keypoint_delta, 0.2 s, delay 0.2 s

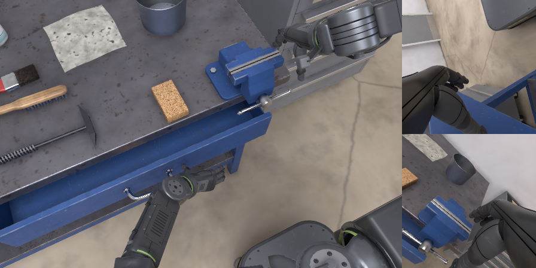R 191 587 471, 0 100 0, -44 0 90, 81, tips 13 -10 103, 18 89 104, 3 89 105, -11 90 102, -24 88 86. L 6 916 335, -4 64 77, -96 -24 15, 81, tips 12 15 101, 18 -90 104, 3 -89 105, -11 -90 102, -23 -88 86. Camera 955, 0 90 44, 100 0 0

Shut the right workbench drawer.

R500500500500500500500500500 L483522591454454495449474539t495504498i500500500m500500500l500500500
